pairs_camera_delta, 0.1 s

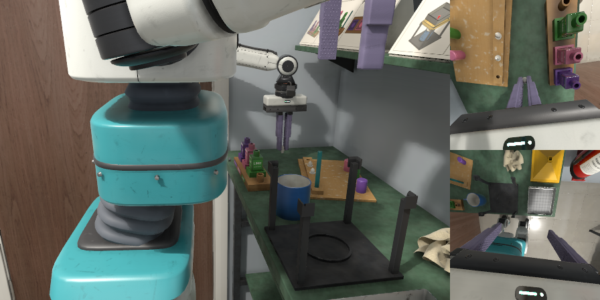R 149 -119 443, -1 95 32, 6 32 -95, 128. L 188 -13 1175, 0 95 32, -99 5 -15, 11. Base. Camera 427, 1 -95 -32

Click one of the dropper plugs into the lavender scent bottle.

R: position x=+0 y=+0 z=+0 rotation rx=+0.0 ry=+0.0 rz=-0.1 | L: position x=-16 y=-14 z=-5 rotation rx=-0.3 ry=-0.1 rz=+0.2 grip=-11 | base forward=+0 left=+0 turn_left=+0.0
